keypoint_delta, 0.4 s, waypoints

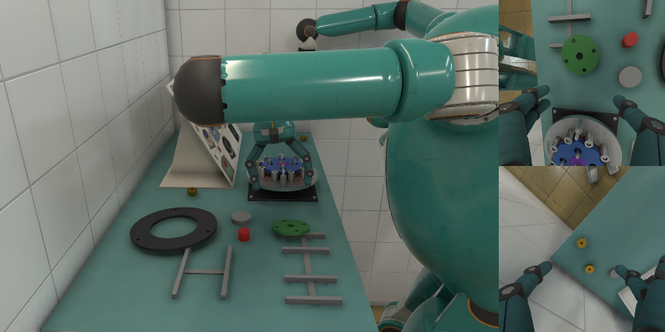R 178 330 1277, 0 100 0, -72 0 -70, 118, tips 0 -54 145, 12 105 127, -12 58 146. L 68 367 775, 16 98 -13, -98 17 7, 94, tips 0 56 145, 12 -55 147, -12 -56 147. Base. Camera 452, 0 39 92, 100 0 0

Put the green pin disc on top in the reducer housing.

R500500500497500497504501503t500501500i500499501m500500500 L530534448473481462466519502t500500500i500501499m500500500 B500500500
